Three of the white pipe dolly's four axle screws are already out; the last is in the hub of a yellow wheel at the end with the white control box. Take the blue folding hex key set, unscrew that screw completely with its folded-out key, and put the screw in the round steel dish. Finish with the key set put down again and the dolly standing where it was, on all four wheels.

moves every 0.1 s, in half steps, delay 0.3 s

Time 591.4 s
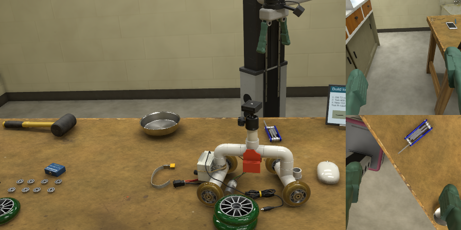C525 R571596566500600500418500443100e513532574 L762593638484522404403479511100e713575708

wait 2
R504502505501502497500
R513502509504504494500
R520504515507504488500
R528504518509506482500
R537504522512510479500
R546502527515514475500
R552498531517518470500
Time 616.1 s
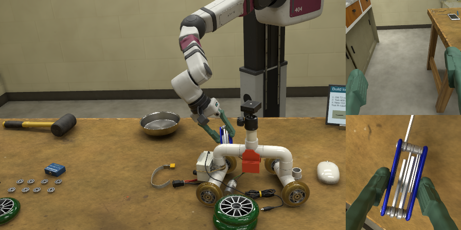C525 R526653528553585501420550532036e509579583 L762612638484522404403479511100e713594708

R501502497502502499500
R503508501495506503500
R504512500487510506500
R507516501484512508500
R509516500484514508500
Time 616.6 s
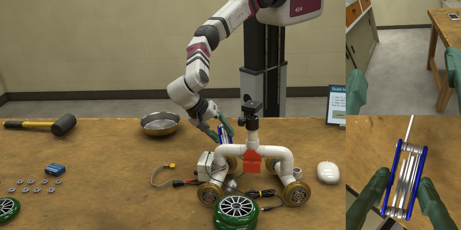C525 R526653528557581513420551531036e518585574 L762612638484522404403479511100e713594708

R509516500484514508500
R506514499486510507500
R506512499488506503500 L500500500
R504506500494504501500
hold
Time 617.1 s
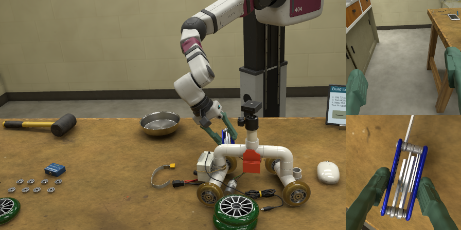C525 R528656528552586495420550532036e508580585 L762612638484522404403479511100e713594708

hold
R499502498
R499504498503500501522
hold
hold
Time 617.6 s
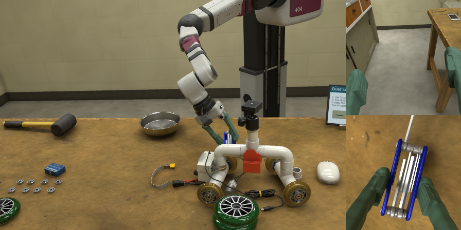C525 R529658528550586488420551531036e506578588 L762612638484522404403479511100e713594708

hold
hold
hold
R501498502
hold
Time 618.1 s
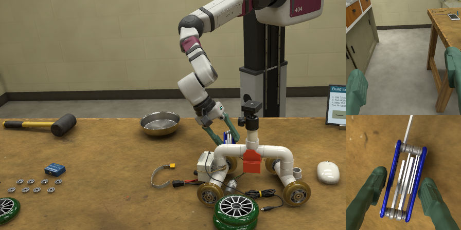C525 R529658528549586488420550532047e506579588 L762612638484522404403479511100e713594708

hold
R498500501492506502500
R498502501481512507500
R500502504476516511500
R501500506473518513500
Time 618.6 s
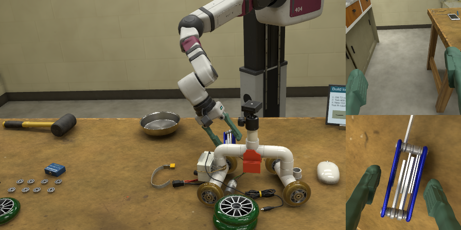C525 R529658528549586489420550532058e506579588 L762612638484522404403479511100e713594708

R502500504474516510500
R504500503477514507500
R503500501477514507500
R503500501477512508500
R501500502477514508500
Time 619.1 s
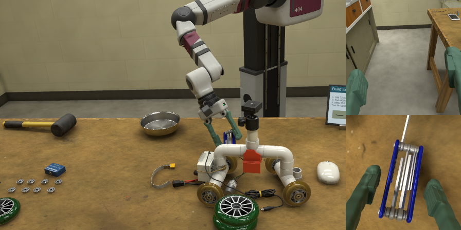C525 R529658529537585462420550532058e501573597 L762612638484521404403479511100e713594708

R499502503476516509500
R499502503474516510500
R499502503472518511500
R498502501470520512500
R498504501472518511500
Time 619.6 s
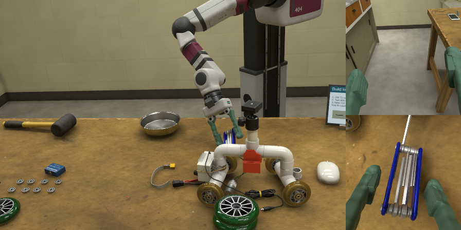C525 R530658529525577441420551532058e501584612 L762612638484522404403479511100e713594708

R501504502477514508500
R503502501484510508500
hold
hold
hold
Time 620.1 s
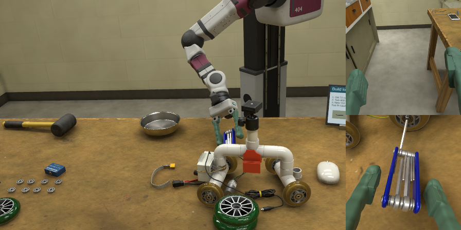C525 R530658530508562422420551532058e508600625 L762612638484522404403479511100e713594708

hold
R500500500500500500460
R500500500500500500460
R500500500498500501460
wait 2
R500500500502500499460
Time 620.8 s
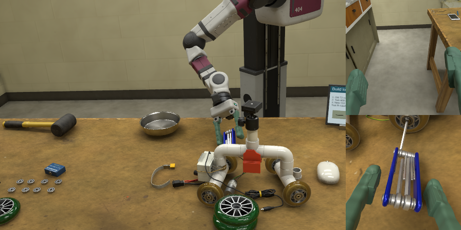C525 R530659530506560420420550532058e509601626 L762612638484522404403479511100e713594708

R500500500502500499460
R500500500500500500461
hold
hold
R500498500
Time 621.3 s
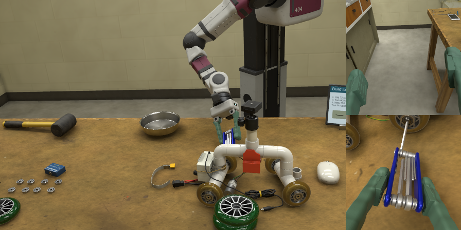C525 R530659530506560420420550532037e509601626 L762612638484522404403479511100e713594708

R497494499504498498500
R496492500509494496500
R491488500514490493500
R488484499518488491500
R488482497521486492500
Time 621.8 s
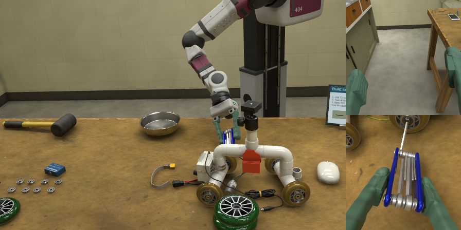C525 R530658530507562422420551532036e509600626 L762612638484522404403479511100e713594708

R489484496523486492500
R491486495520488491500
R493490494516490492500
R492494493515490495500
R495496494514492496500
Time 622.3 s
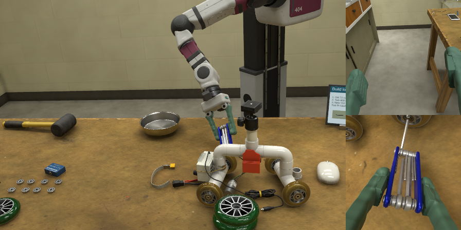C525 R527654530522574437420551532036e500583616 L762612638484521404403479511100e713594708

R495496494512494497500
R495498494509494496500
R495498494507494497500
R495498494508496498500
R493498494506498499500
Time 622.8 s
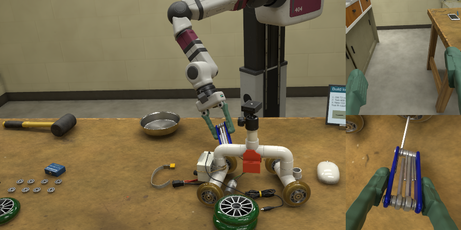C525 R526652529531581450420551532036e498569605 L762612638484522404403479511100e713594708

R493500494506498499500
R493500494506498499500
R492500493506496499500
R490500494508496498500
R493496490512494497500
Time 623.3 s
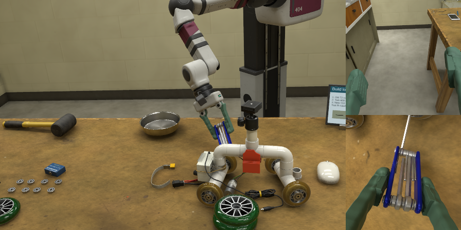C525 R525651529535583457420551532036e500561596 L762612639484521404403479511100e713594708

R492494488517490494500
R491494486520488491500
R492496488522488490500
R492496488520488491500
R493498490514490493500
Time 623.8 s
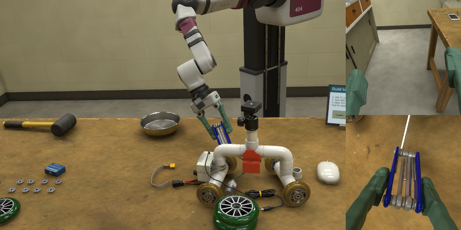C525 R524650527541586470419550532036e503560590 L762612639484522404403479511100e713594708

R495500494511494495500
hold
R499502498503500501500
hold
R499502498500500500500
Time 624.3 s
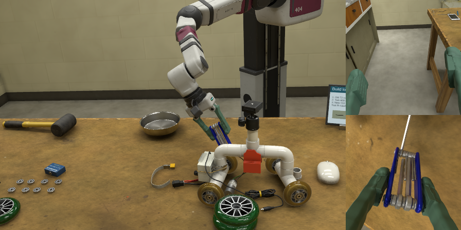C525 R523649525550586488420551532036e506571585 L762612638484522404403479511100e713594708

hold
hold
R501502497503500505500
R503504496505500511500
R505502496508502516500
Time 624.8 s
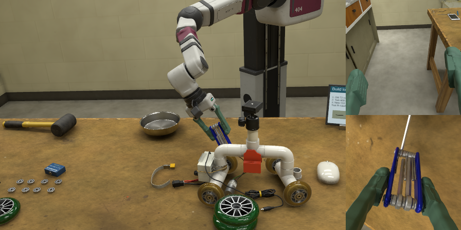C525 R523649525550586488420551531036e506571585 L762612638484522404403479511100e713594708

R505502496507502519500
R505502496507500519500
R505500496507498519500
R505498497509500518500
R507500497509500518500
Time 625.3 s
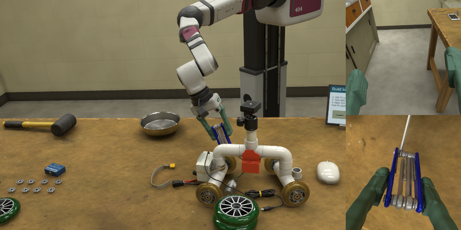C525 R524650525538592492414539534036e506571584 L762612638484522404403479511100e713594708

R505500497509500520500
R505502497508500521500
R504502498508500523500
R504502500512498525500
R503504501514500529500
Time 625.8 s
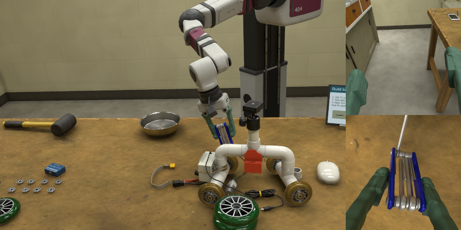C525 R526649524525597497410524536037e507573583 L762612639484522404403479511100e713594708

R503504501514500529500
R502504499514500529500
R502502499514500529500
R502502499514500529500
R504500498515500526500
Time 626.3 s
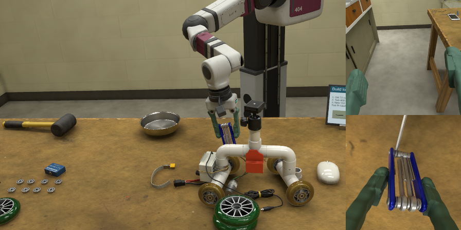C525 R528649523511599502408510537039e510578581 L762612639484521404403479511100e713594708

R504500498514500524500
R509498496509498520500
R506498499504498514500
hold
hold
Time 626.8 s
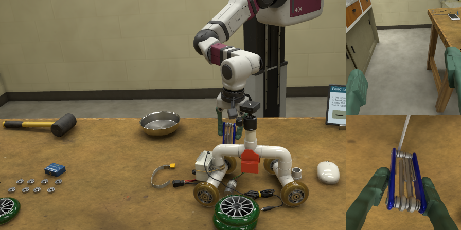C525 R529648522489599512408486537036e518589576 L762612638484522404403479511100e713594708

hold
R500498500
hold
hold
hold
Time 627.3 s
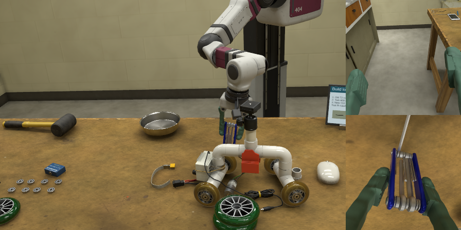C525 R529648522485598513409482536036e521593575 L762612638484522404403479511100e713594708

hold
hold
R499502503495500503500
R501504506487498506500
R502506510480498509500
R503508512474498510500
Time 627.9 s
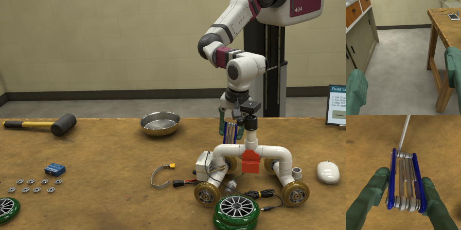C525 R530648522486598513409482536036e522593575 L762612638484522404403479511100e713594708

R504510514472498511500
R504512514472498511500
R503512512472498511500
R505510511472496511500
R502510510472496511500
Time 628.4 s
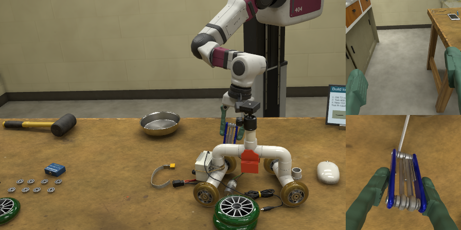C525 R530650524478597495409481538036e516595584 L762612638484522404403479511100e713594708

R502510510472498511500
R502512510473498513500
R502512510473498513500
R502512508473498513500
R500512509473498513500
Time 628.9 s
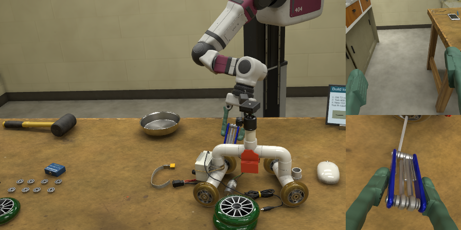C525 R531653527467588465410483541036e517606599 L762612638484522404403479511100e713594708

R501510506478498510500
R501510506486498507500
hold
hold
hold
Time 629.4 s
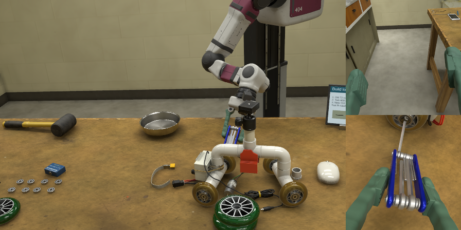C525 R531656529460572443411485543036e526618614 L762612638484522404403479511100e713594708

R501502502500500500500
R501502502500500500522
hold
hold
hold
